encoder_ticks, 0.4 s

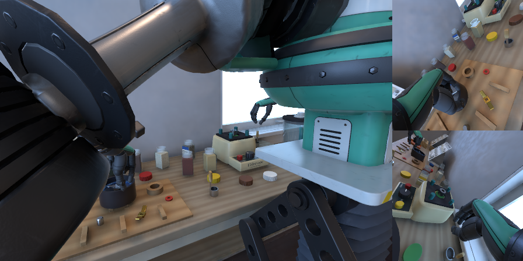R joints -62 139 14 77 -148 -45 -119, 539 -271 150, 12 24 -96, 42 87 26, 10, tips 15 35 124, 21 59 125, 4 60 125, -12 60 122, -27 62 109. L joints -46 45 34 125 72 -55 -30, 305 372 86, 0 0 -100, -87 49 0, 13, tips 15 -26 124, 15 -65 125, 6 -43 73, -10 -40 65, -21 -39 59. Torso joints 339. Base. Camera -214 372 343, 90 -36 -24, -38 -92 -3
1346,3633,2211,2925,365,1533,689,10,15,35,124,21,59,125,4,60,125,-12,60,122,-27,62,109,1523,2564,2434,3470,2863,1418,1703,13,15,-26,124,15,-65,125,6,-43,73,-10,-40,65,-21,-39,59,339,0,0,2048

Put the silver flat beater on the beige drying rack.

1346,3634,2211,2924,365,1533,689,10,15,35,124,21,59,125,4,59,125,-12,60,122,-27,61,109,1621,2642,2381,3370,2906,1417,1695,13,15,-27,124,16,-67,126,6,-44,74,-11,-41,66,-21,-38,59,339,0,0,2048
